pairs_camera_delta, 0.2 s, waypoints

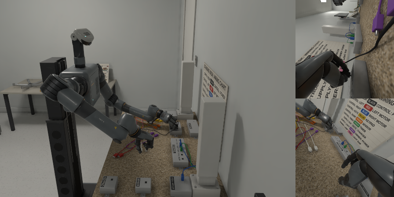R -19 266 1226, -1 92 39, 87 -19 46, 15, tips 17 25 124, 25 68 125, 6 43 75, -13 40 66. L 203 197 1676, 82 57 4, -15 14 98, 0, tips 11 -37 122, 24 -57 125, 6 -45 63, -14 -43 57. Base. Camera 808, 0 -94 -34

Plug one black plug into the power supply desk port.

R: position x=+2 y=+0 z=+1 rotation rx=-0.1 ry=+0.0 rz=+0.1 grip=-1 thumb thumb_x=+0 thumb_y=+0 thumb_z=+0 index index_x=+0 index_y=+0 index_z=+0 middle middle_x=+0 middle_y=+0 middle_z=-1 ring ring_x=+0 ring_y=+0 ring_z=+0 | L: position x=+6 y=+8 z=+10 rotation rx=+0.6 ry=-0.7 rz=+0.4 thumb thumb_x=+14 thumb_y=-29 thumb_z=-14 index index_x=-3 index_y=+36 index_z=-21 middle middle_x=+0 middle_y=+0 middle_z=+0 ring ring_x=+0 ring_y=+0 ring_z=+0 | base forward=+0 left=+0 turn_left=+0.0
